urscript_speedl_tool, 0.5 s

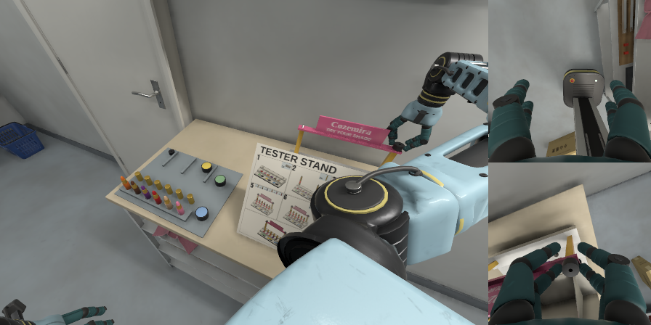R 499 386 487, 0 100 0, 73 0 -68, 23, tips 19 -20 131, 19 19 131, -19 22 131, -19 -18 131. L -352 544 13, 0 100 0, 64 0 77, 112, tips 19 66 131, 19 -66 131, -19 -66 131, -19 66 131. Base. Head -50 45. Camera 606, 0 70 71, 100 0 0

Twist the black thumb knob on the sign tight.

speedl(in_tool([-0.016, 0.032, 0.000, 0.00, 0.01, 1.95]), a=5) # right
rq_move(255) # right
set_thumb([0.000, 0.038, -0.020]) # right
set_index([0.000, -0.060, -0.033]) # right
set_middle([0.000, -0.060, -0.034]) # right
set_ring([0.000, 0.064, -0.034]) # right
speedl(in_tool([0.000, 0.000, 0.000, 0.00, 0.00, 0.00]), a=5) # left
rq_move(0) # left
set_thumb([0.000, 0.000, 0.000]) # left
set_index([0.000, 0.000, 0.000]) # left
set_middle([0.000, 0.000, 0.000]) # left
set_ring([0.000, 0.000, 0.000]) # left
set_base([0.000, 0.000, 0.000])
set_head([0.00, 0.00])
